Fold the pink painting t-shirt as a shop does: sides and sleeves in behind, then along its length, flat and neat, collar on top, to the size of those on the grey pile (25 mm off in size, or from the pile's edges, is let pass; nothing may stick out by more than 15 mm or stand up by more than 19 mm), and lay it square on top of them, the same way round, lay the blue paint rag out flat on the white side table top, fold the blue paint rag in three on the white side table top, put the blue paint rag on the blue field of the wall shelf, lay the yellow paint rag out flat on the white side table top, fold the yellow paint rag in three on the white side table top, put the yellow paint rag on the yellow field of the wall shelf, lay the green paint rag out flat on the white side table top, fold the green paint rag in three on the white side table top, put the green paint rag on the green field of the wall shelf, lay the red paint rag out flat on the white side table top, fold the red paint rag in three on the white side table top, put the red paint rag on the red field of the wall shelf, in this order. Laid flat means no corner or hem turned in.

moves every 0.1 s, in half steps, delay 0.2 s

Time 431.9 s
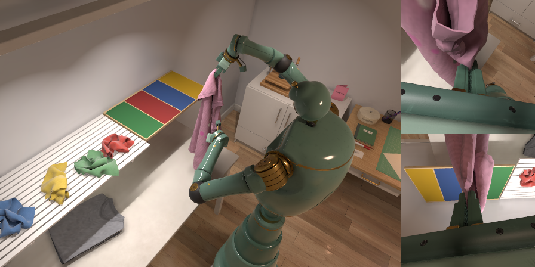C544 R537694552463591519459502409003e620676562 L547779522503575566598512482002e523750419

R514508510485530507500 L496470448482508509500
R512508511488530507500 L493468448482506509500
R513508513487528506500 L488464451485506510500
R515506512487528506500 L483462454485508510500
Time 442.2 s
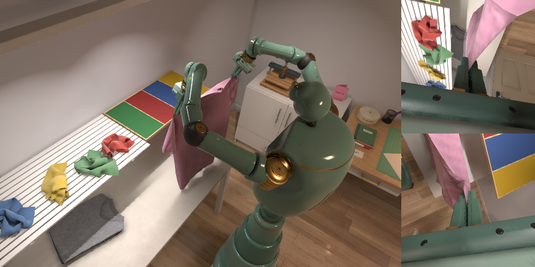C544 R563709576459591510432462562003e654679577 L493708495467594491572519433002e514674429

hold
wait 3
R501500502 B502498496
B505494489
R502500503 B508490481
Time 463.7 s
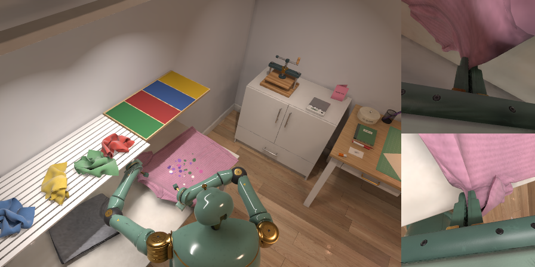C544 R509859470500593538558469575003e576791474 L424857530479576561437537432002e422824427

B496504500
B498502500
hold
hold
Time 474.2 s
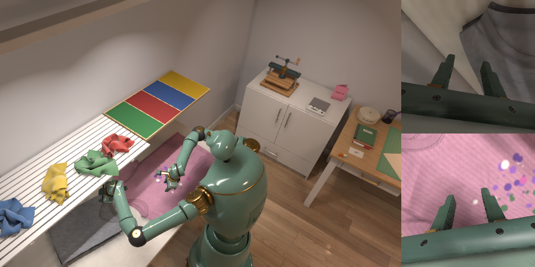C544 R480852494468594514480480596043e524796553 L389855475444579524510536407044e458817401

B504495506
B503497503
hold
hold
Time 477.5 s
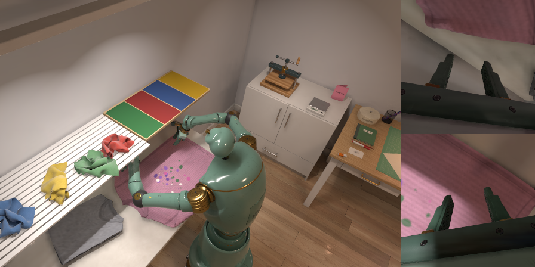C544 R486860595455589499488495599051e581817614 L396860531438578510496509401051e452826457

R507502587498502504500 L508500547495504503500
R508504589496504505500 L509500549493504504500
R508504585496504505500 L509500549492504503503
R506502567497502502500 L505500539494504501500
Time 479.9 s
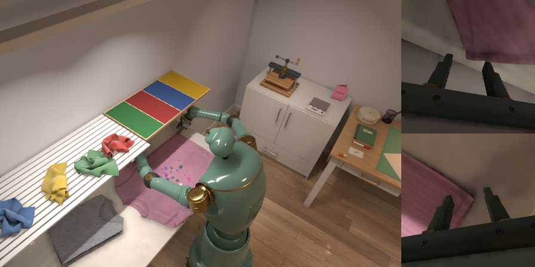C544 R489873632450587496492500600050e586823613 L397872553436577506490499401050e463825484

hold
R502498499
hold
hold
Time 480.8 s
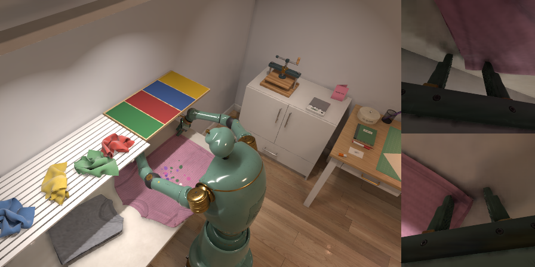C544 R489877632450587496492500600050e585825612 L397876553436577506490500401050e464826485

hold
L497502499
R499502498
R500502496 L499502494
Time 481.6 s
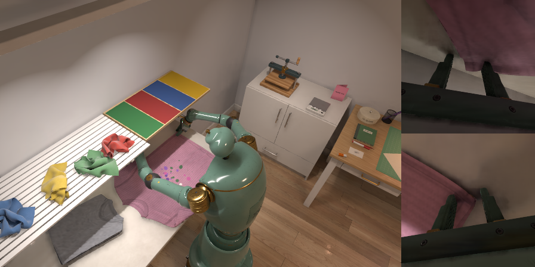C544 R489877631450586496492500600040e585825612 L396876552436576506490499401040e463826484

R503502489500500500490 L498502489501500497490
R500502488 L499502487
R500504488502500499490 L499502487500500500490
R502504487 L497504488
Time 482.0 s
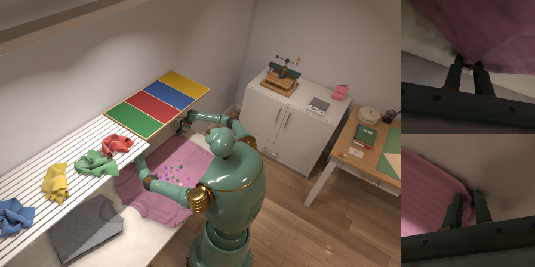C544 R489877629449586496493500600019e586826613 L396876550436577507489500401020e462827481

R503504489499500498495 L498504489500500500495
R500504493499500498495 L499504491500500500495
hold
hold
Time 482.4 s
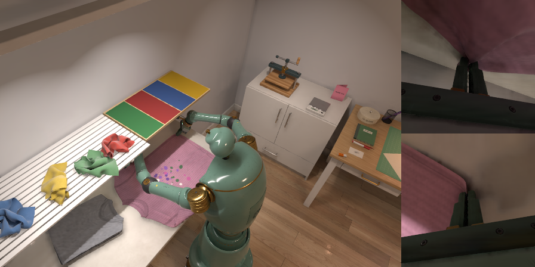C544 R489877627450586496493500600003e587826613 L396876548436576507489500401004e461828478

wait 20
R499506498
hold
R501504497
L499506498
hold
L499504498
R500506500
hold
hold
hold
hold
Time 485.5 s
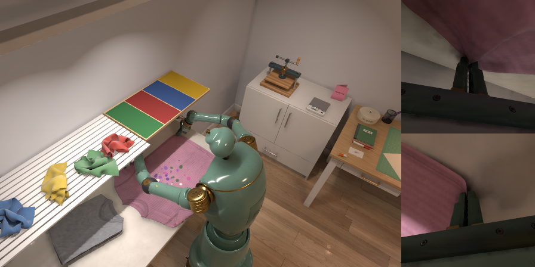C544 R489877627450586496493500600003e587826613 L396876548436576507489500401004e460828478

hold
R500504500
hold
hold
hold
R499506498
hold
R500504500
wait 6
R499506498
hold
hold
R502502499503496501500 L501498497504496500500
R503496498508492502500 L501488494512494500500
R503488498513488502500 L505474492520490502500
R505478497517484501500 L509462492527486502500
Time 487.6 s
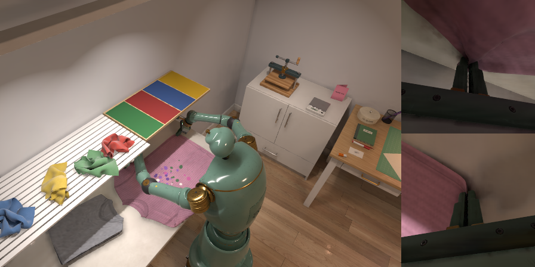C544 R489877627450586496491499600003e587826613 L396876547436576508491503400004e460828477

R505474497518482503500 L511458491530484503500
R504476495518482503500 L511460491530484503500
R506478494518482503500 L514462489529486501500
R510480494517484501500 L518464484529488498500
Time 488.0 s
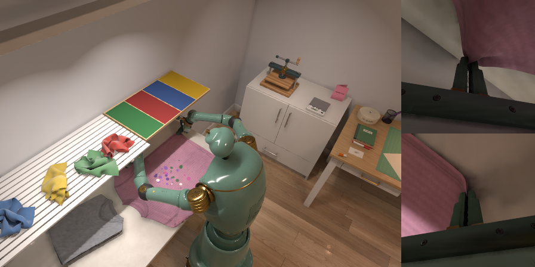C544 R490873626448586501479486597003e589824613 L398868546433572516501523403004e457830469

R512480493517484501500 L522464482531488497500
R511480488519484500500 L525466480531488497500
R513480490519484500500 L527466479531488497500
R514482489518484498500 L530466477530488495500
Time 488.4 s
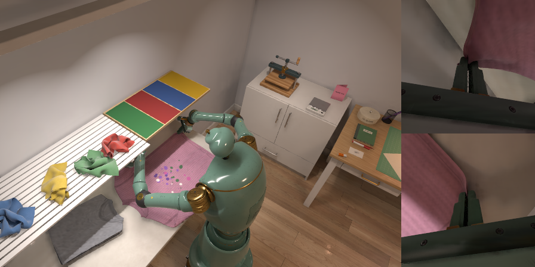C544 R492868624447585507466471590003e593822614 L402859541432568527511547412004e455833457

R518482487518484498500 L534468472529486489500
R519482486518482496500 L538472467527484486500
R518484484519482493500 L544474465525484484500
R518484484519482493500 L544476465523484483500
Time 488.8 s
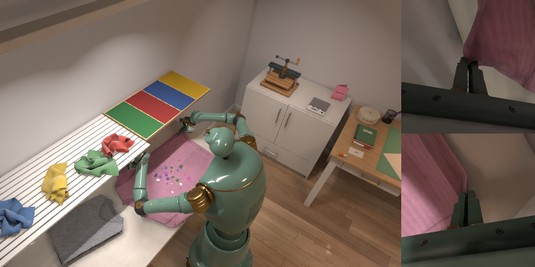C544 R495864622447584512454460579003e597820615 L410852535433565535524564427004e455836447

R523486483520482495500 L547480466523484483500e502504466
R524488482521482492500 L551482464524484482500
R523490481518482491500 L552484463523484481500
R523492481518482491500 L552488463522484482500
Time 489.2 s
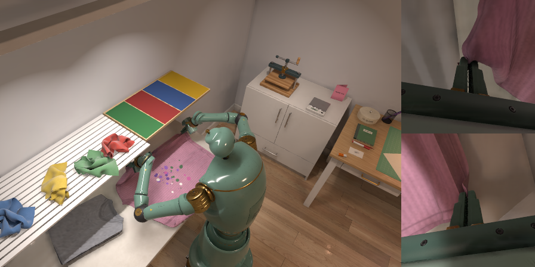C544 R500861618450585518442452566003e599818615 L420847527436566540540572443004e455838439

R524494482518482491500 L552490463519482481500
R524494482517482489500 L551492461515482479500
R523496483514480489500 L551498461509482476500
R523498483510480486500 L548504460505480474500
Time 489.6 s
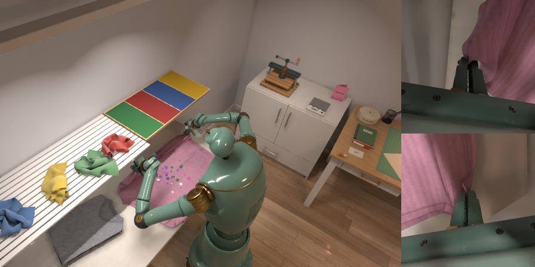C544 R504860615452585522432448552003e601817615 L430845520440568542554573459004e457839433

R524500482510482486500 L547504461502480473500
R522500482510482486500 L548504460501478471500
R520502483510482486500 L547508461501478471500
R519506486509482488500 L543514464500478474500
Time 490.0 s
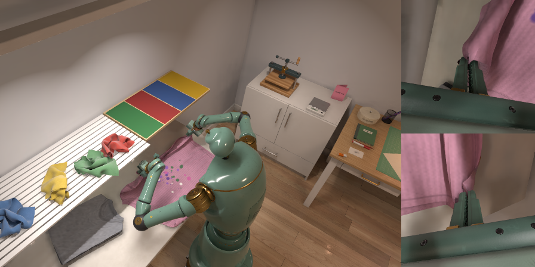C544 R509860611457587523421451537003e603816616 L441845511448577537572563471004e456837429

R520508487509482488500 L544520465499478475500
R520508487509482488500 L545522467497476473500
R519510486508480486500 L541520467497476473500
R517512485508480486500 L538522470499476475500
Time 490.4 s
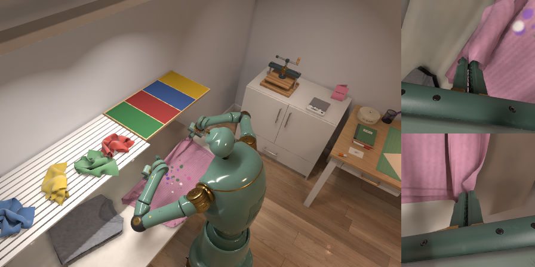C544 R513861608462589524412457522003e603815616 L451848504457585529586548486004e454831425

R515514486506480487500 L534526474500474477500
R516518488504478488500 L533532477498474478500e504502491
R514518489503478489500 L531532478498474478500
R513518490504478491500 L531534478498474478500
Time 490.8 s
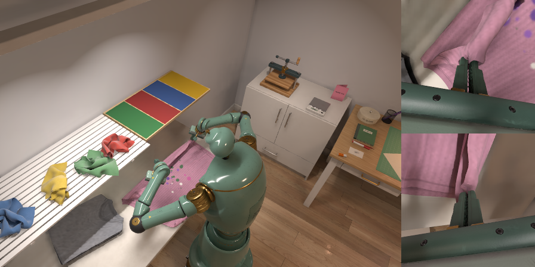C544 R517864605468592523406466505003e603815616 L458854498468592522595532503004e454827422

R509520492504478491500 L524536482497472480500
R507522496503478489500 L518540487496472482500
R505522497503476489500 L513542490494472483500
R504520495504478491500 L512542493494474483500
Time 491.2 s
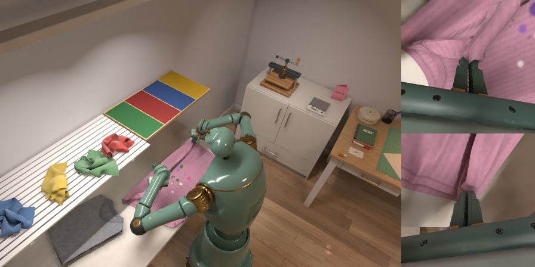C544 R519869603472594520404474486003e603817615 L465863493480597514595516525004e455829419

R504516495503484493500 L508532495496478486500
R503510498501488494500 L507522496498484489500
R503504501
hold
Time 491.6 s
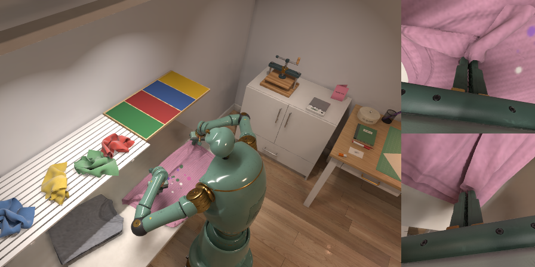C544 R520873603475595518406480473003e603818615 L466870492489599508591507540004e456831419

hold
hold
R501492497501502502500 L500486500501502502500
R502484496499506503500 L498472501503506505500
R502472496498512504500 L497454502504512510500e490482504
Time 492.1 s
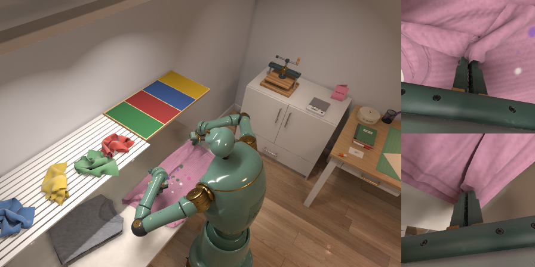C544 R520873603475595518406480473003e603818615 L466871492489599508591507541004e456831419

R502462499499516506500 L493438504503516512500
R500462500498516508500 L490436506504518514500
R498468501498516508500 L486442508506518517500
R495476503498518508500 L481452514505520520500
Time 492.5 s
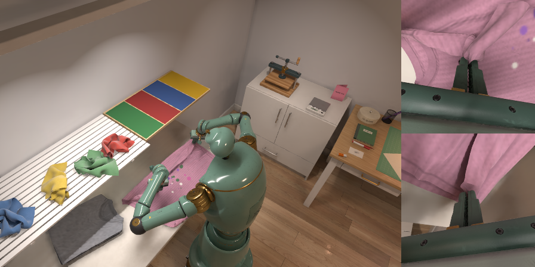C544 R520868602473595519405477480003e603816616 L466861493484598511593512534004e454827420

R490484506496520509500 L477458519505522523500
R487488510496520509500 L473462521506522525500
R487488510497520511500 L473462521507522526500e500508512
R489488509497520511500 L475464520507520526500
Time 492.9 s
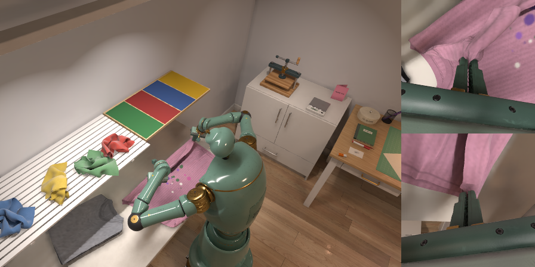C544 R519862603470593521405470494003e604814616 L461850496472594519595525520004e452822422

R489488509497520511500 L475466520504520526500
R487488510497520511500 L472466522504522526500
R487490510495520510500 L470468523504522526500
R486490511493520511500 L466474526500522526500
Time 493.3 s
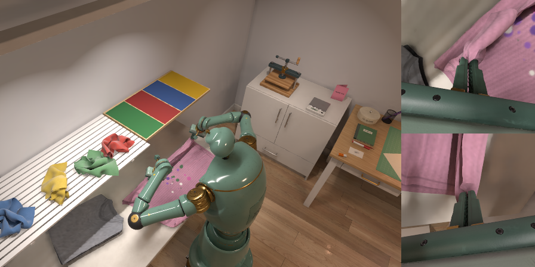C544 R516860605466591524408463510003e603814616 L455842500458586528591542506004e452823424

R484492512491518512500 L465482527495520526500e507534522
R482494513490518514500 L464488529495520526500
R481496514488520515500 L462488530494522525500
R482494513490520514500 L461488529493522526500
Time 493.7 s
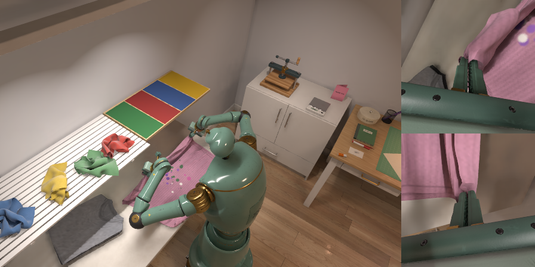C544 R513858608462589525414456525003e603814616 L448837506448577536581559491004e453828428

R482494513491518515500 L462488530494520528500
R481494514491518515500 L461488532494520528500
R482494516488520515500 L461490532494522528500
R482498513487520513500 L462496530490520525500e506518510
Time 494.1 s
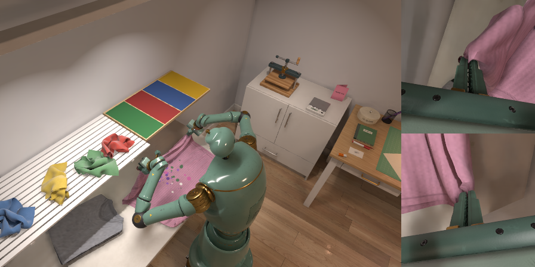C544 R508857611455586523425450543003e603815616 L438834514439568542563573474004e455837433

R482502513485518510500e494498501 L461504529484518524500
R482504513484518508500 L461508532482516523500
R482504513484520508500 L461510532480516522500
R482504513482520509500 L461512532480516522500
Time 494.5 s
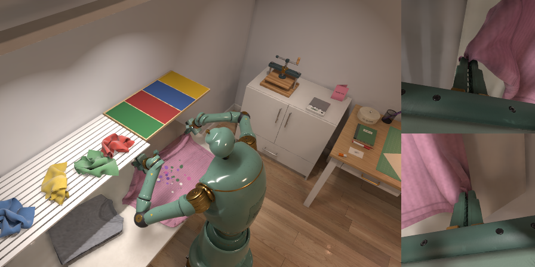C544 R505857614452585521435449557003e602816616 L431834520434561544546579460004e456839435

R482504513482518509500 L459512533479516523500
R482504513484518508500 L462512533480516522500
R484506512484520508500 L459512533480516522500
R483510511483518506500 L461520529476514518500
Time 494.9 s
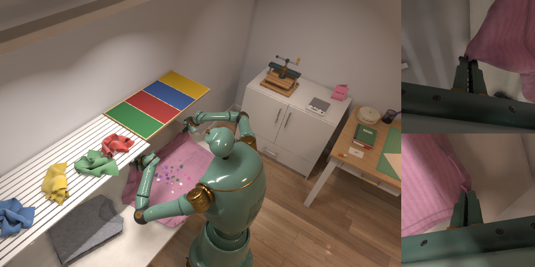C544 R501858617449584517448454572003e600817616 L421837527430557543528577443004e455838439

R483514511482516504500 L465526527473512514500
R484514512482516504500 L465532527471512511500
R486514511482516504500 L466534528469512507500
R486514511480516503500 L466538526469512507500
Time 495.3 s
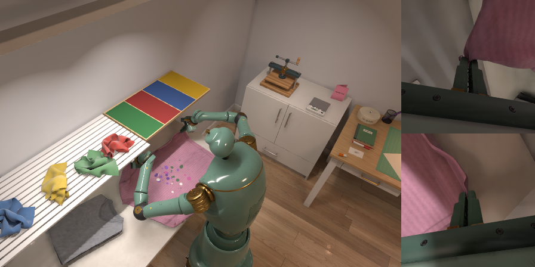C544 R496861620448584512462464585003e597819615 L412842534427555540510566425004e454835445

R486514511482516502500 L468538525469512507500
R486514511482516502500 L466538526469510507500
R486514511482516502500 L469536526471510506500
R487518510484514501500 L474540523469510503500
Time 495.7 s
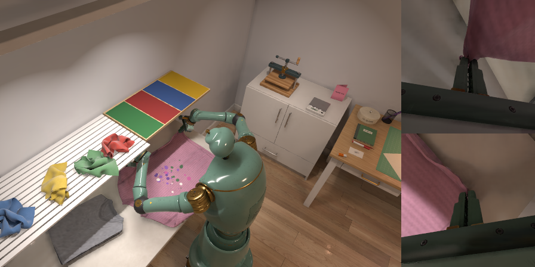C544 R493864623447585507472475593003e594820615 L405849540427560533500549413004e454833452

R489520509485512498500 L479544520467508497500
R492520510485512498500 L480548517468508494500
R491520508486512497500 L479546515470508493500
R493516504491510496500 L485534510477504493500
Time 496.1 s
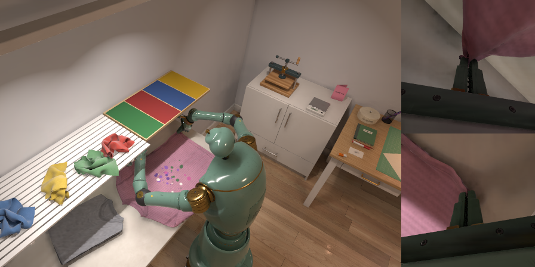C544 R490869625448585502482487597003e590822614 L399858545428565523493527404004e455831462

R495508503494506499500 L490520506483502496500
R498502501497504499500 L497510502
hold
hold
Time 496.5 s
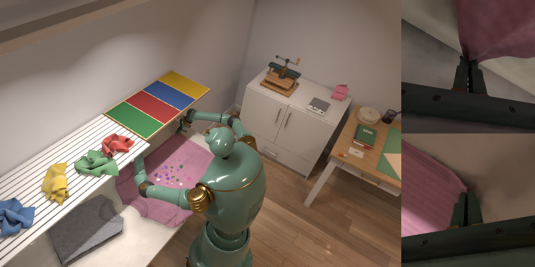C544 R488872626450586498489496599003e587823613 L395867548431572513490508401003e458828473

hold
R503496498501498502500 L503490498506500501500
R505492497504494502500 L508478495514498503500
R507484496509492504500 L514464489522494505500
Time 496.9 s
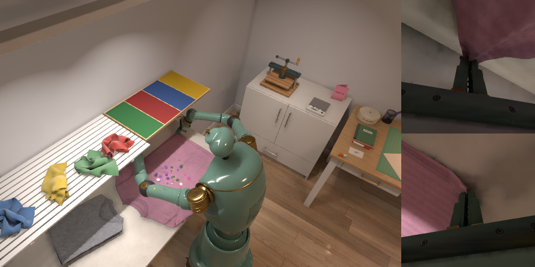C544 R488872626450587498489496599003e587823613 L395867548431572513490508401003e458828473

R510478494514490503500 L519456486529494505500
R512478493514488503500 L521454485532494506500
R512478493514486503500 L522454482533492503500
R513480490517486501500 L527456479532490499500
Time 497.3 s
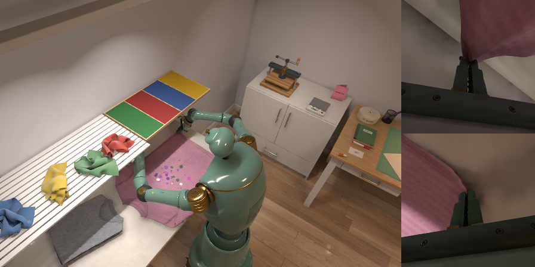C544 R490869626448585502483488598003e591822614 L398859546428566523493526404004e455831461

R517480489518486498500 L532458475532488494500
R516482488518484498500 L535460473531488493500
R516482488518484498500 L535460473532490492500e499506456
R516482488520484497500 L535460473532490492500
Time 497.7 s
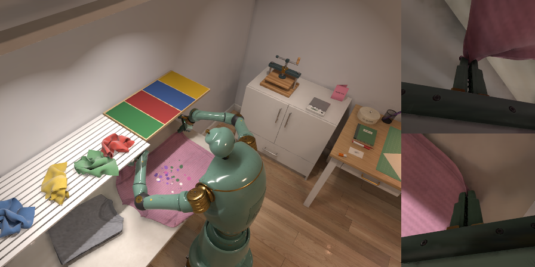C544 R493865624447585506474477594003e594821615 L404851542427560532499546411003e454833454

R515482486520484497500 L534462474531488493500
R516484488520484497500 L534464474530488491500
R517486489518482496500 L534466474529488489500
R519488486517480494500 L539474471527486486500
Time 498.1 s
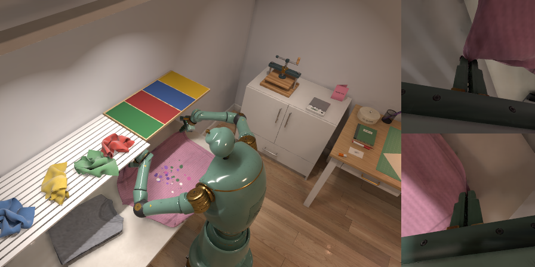C544 R496861621447584512462465586003e597819615 L411842536427556540509565425003e454835445

R521492485519480493500 L541480467523484481500
R521492485519480493500 L543484466522484479500
R519492486518480491500 L544486468522486479500
R519492486518480491500 L542486469522486479500
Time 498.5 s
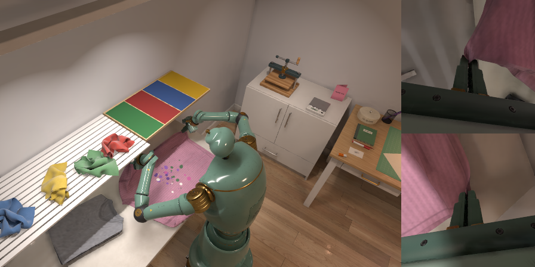C544 R500859618449584517447454571003e601817615 L421836528429555544526578443003e456838439

R519492486518480491500 L539486468522486479500
R516494488515484493500 L534486474517488482500
R511496491511488495500 L526490481511490488500
R507498496 L513496490506494494500
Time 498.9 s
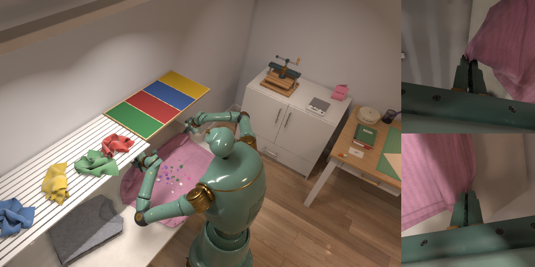C544 R504857615451585521435449556003e602816616 L429833521433558547543581460003e457839435

hold
hold
hold
hold
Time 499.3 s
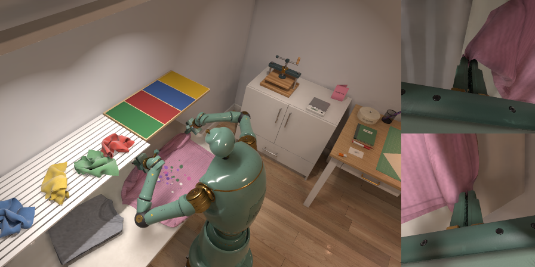C544 R506857615452585522432448552003e603815616 L432832520434559547547581465003e457840435

hold
hold
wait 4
R502500499504496500500 L507500496503500493500
R505500497508494502500 L513504490509498488500
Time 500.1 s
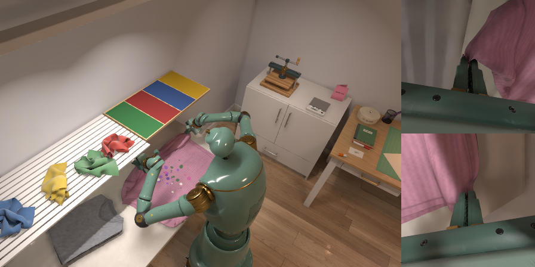C544 R505857615452585522432448552003e603815616 L432832520434559547547581465003e457840435

R506500494514492503500 L518508484514494482500
R506500491517488504500 L522510479516492476500
R507500493519486504500 L524510478516492473500
R507500493521486503500 L527510479518494472500
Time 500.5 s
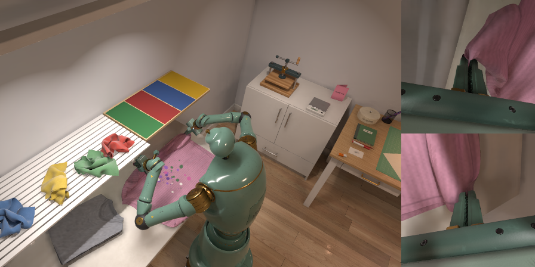C544 R506857614449582526430443544003e604816615 L435834517439562550557578472003e457840432

R507502493518486503500 L528510478518494472500
R507502493518486503500 L526512477516492473500
R509504492518488503500 L525516480514492473500
R511506491519488500500 L525522480510490470500
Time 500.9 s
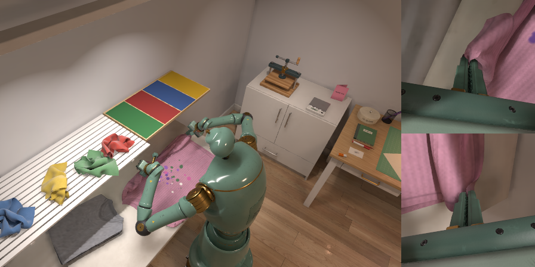C544 R508858612444576533428436525003e608817615 L441837512451567556575565487003e460841423

R511508491518488498500 L524526478507490470500
R511512491517488497500 L525528480507490470500
R511512491518488496500 L525528480505490471500
R511512491518488496500 L526530481504490469500
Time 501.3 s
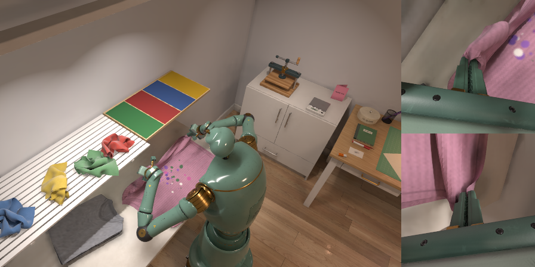C544 R510859611441572537426434512003e610818614 L446841508461572557587550496003e462841417

R511512491518490496500 L524530482504490469500
R512510493517490497500 L523528481504490469500
R508508495512492497500 L518520484504492476500
R507506496511494498500 L513514490504494483500
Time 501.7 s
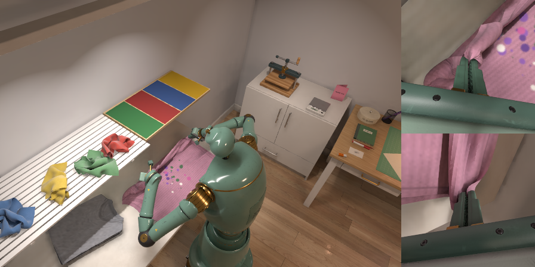C544 R512862609440568542423436494003e612820614 L452849503476578558596526506003e466841409

L507508496e507508496
hold
L502498499499500498500
L500498500
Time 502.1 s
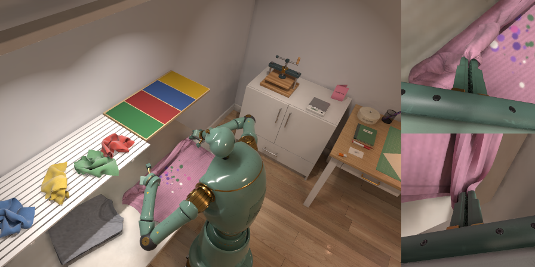C544 R513863608439567543423437489003e612821613 L453851502480579558598518509003e468842407

hold
hold
hold
hold
hold
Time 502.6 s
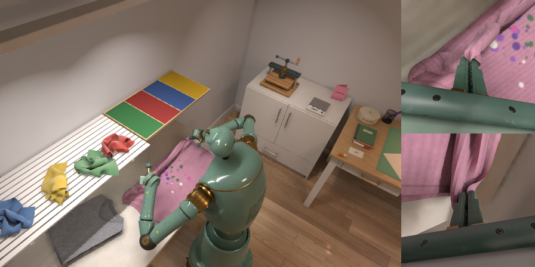C544 R513863608439567543423437490003e612821614 L453851502480579558598518509003e467842407

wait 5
R503502498 L505504497500502500500
R505506497 L509510492499504498500
R508508495499500498500 L514516489495504496500
R510510494 L519520488494506494500
R511512495499500498500 L521522489494508494500
R510512494499500498500 L521522489495508496500
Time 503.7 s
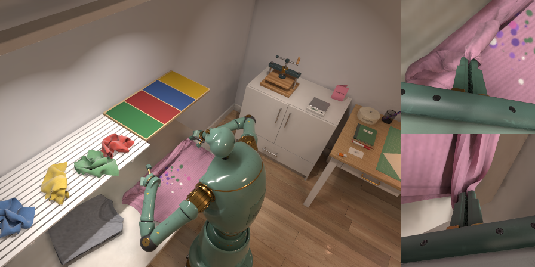C544 R514865607440567543423437490003e613821613 L455854501483581557599516506003e469842405

R510512494499500498500 L519524488493506497500
R510510494499500498500 L517526489493506497500
R510510494 L517528489495506496500e515510493
R508512495499500498500 L517526489496506498500
